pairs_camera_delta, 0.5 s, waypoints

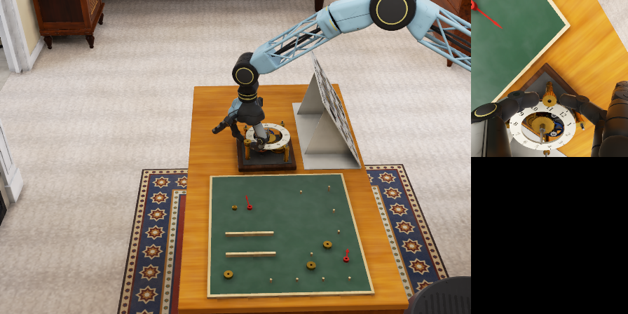R 39 -43 1891, 1 80 61, -70 -42 57, 34, tips 0 -30 157, 30 122 160, 0 28 160, -30 122 159. Camera 1205, -1 -79 -61

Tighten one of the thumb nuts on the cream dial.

position x=+1 y=+0 z=+0 rotation rx=-0.2 ry=-24.9 rz=-18.9 grip=+1 thumb thumb_x=+0 thumb_y=+0 thumb_z=+0 index index_x=+0 index_y=+4 index_z=-3 middle middle_x=+0 middle_y=+1 middle_z=+0 ring ring_x=+0 ring_y=+2 ring_z=-2
